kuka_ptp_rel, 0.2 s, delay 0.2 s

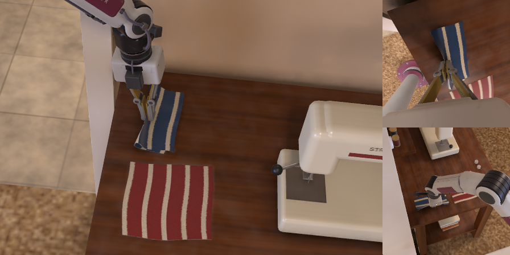R joints -37 47 93 -10 34 -40, 509 329 28, 14 -2 -99, 98 -10 14, 2. Camera 604 -585 1117, 0 63 -78, 99 8 7

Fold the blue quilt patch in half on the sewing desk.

PTP_REL {A1 -0.04, A2 -0.02, A3 0.07, A4 -0.11, A5 -0.08, A6 0.14}
GRIP(29.5)
